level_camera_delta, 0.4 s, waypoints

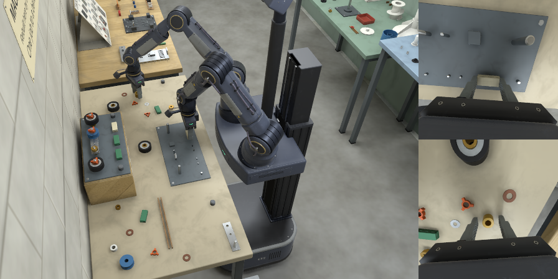R -364 1285 1585, 0 100 0, -58 0 82, 47. L -91 1277 1292, 0 100 0, -26 0 97, 49. Camera 1304, 0 71 70, 100 0 0

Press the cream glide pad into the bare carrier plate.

R499501500500500500500 L500503500500500500490
